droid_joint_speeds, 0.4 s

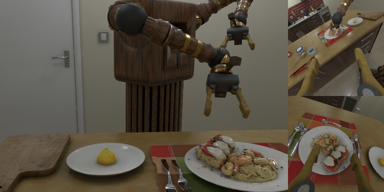R joints 89 45 68 102 35 93 118, 560 -365 128, 48 -64 -59, -78 -62 3, 86. L joints 140 47 31 141 -26 10 123, 383 70 275, 37 -79 -49, -92 -37 -9, 100. Torso joints 529. Camera 909 -1105 339, -64 74 -21, 75 66 0

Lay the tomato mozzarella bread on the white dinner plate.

[0.06, 0.11, -0.05, 0.19, -0.16, -0.16, -0.08, 0.10, 0.00, 0.00, 0.00, 0.00, 0.00, 0.00, 0.00, 0.00, 0.000]
